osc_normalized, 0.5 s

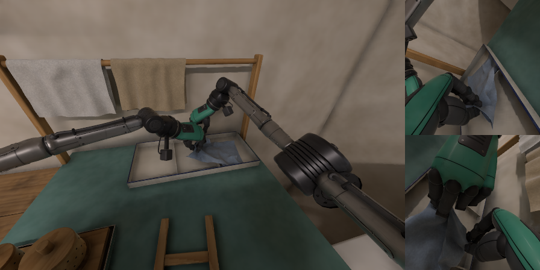R 672 -57 87, 21 -8 -97, 1 100 -8, 0, tips 14 37 125, 24 48 125, 6 49 125, -10 43 58, -22 41 52. L 583 -31 79, 39 -10 -91, -16 97 -17, 0, tips 13 -40 125, 25 -49 125, 6 -53 126, -10 -43 56, -22 -42 51. Base. Head -6 26. Camera 150 -9 422, 83 -9 -55, -10 -100 1

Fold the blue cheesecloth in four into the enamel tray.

[0.043, -0.194, 0.084, 0.081, -0.029, -0.046, 1.00, 0.000, 0.000, 0.000, 0.000, 0.000, 0.000, 0.000, 0.000, 0.000, 0.000, 0.000, 0.000, 0.000, 0.000, 0.000, 0.028, -0.223, 0.103, 0.000, -0.009, -0.036, 0.99, 0.000, 0.000, 0.000, 0.000, 0.000, 0.000, 0.000, 0.000, 0.000, 0.000, 0.000, 0.000, 0.000, 0.000, 0.000, 0.000, 0.000, 0.000, 0.000, 0.000]
